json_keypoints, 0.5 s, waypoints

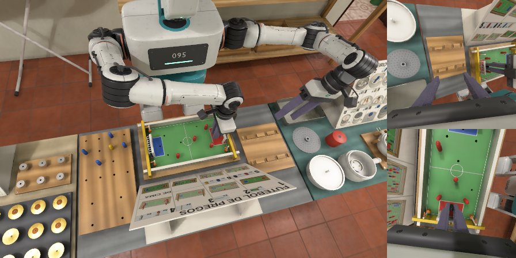R 363 109 30, -1 0 -100, -100 0 1, 12. L 390 363 139, 0 -34 -94, 0 -94 34, 76. Base. Camera 672 -116 747, -43 18 -89, 23 97 8
{"right": {"points": [363.5, 109.4, 149.9, 379.0, 109.2, 29.8, 346.7, 109.3, 30.0]}, "left": {"points": [389.7, 403.9, 251.8, 390.4, 318.0, 155.1, 390.2, 408.7, 122.5]}, "base": [0.0, 0.0, 0.000]}

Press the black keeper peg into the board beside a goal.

{"right": {"points": [362.8, 109.1, 143.3, 372.8, 109.3, 23.3, 352.7, 109.4, 23.3]}, "left": {"points": [389.9, 402.6, 252.1, 390.6, 317.8, 154.5, 390.2, 408.8, 122.9]}, "base": [0.1, 0.0, 0.000]}
